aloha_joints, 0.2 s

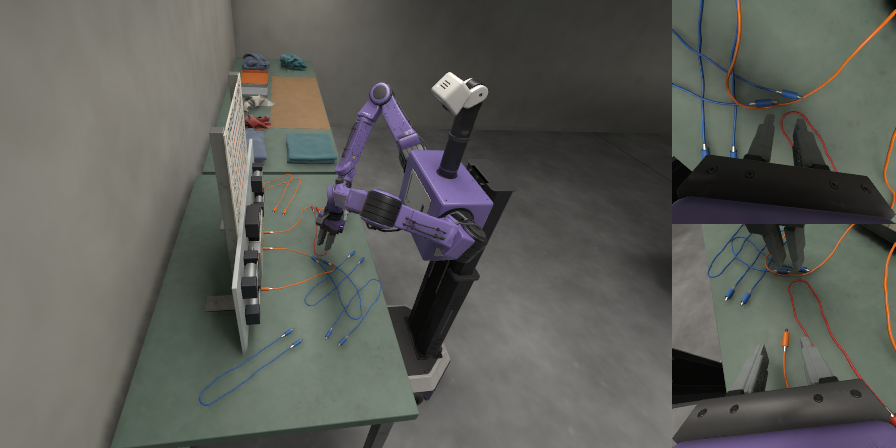R joints 156 48 -13 137 38 -25 48, 359 -188 55, 19 72 -67, 97 -25 0, 46. L joints 116 3 59 101 -56 -80 -28, 437 -21 59, 19 16 -97, 63 -77 0, 28. Torso joints 742. Base. Camera 590 925 954, -15 -76 -64, -99 13 8
[2.025, 0.052, 1.037, 1.756, -0.981, -1.395, -0.494, 0.30, 2.716, 0.835, -0.223, 2.383, 0.659, -0.429, 0.830, 0.49, 0.742, 0.000, 0.000, 0.000]

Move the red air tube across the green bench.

[2.025, 0.051, 1.037, 1.755, -0.981, -1.395, -0.496, 0.30, 2.711, 0.827, -0.220, 2.377, 0.661, -0.441, 0.839, 0.49, 0.742, 0.000, 0.000, 0.000]
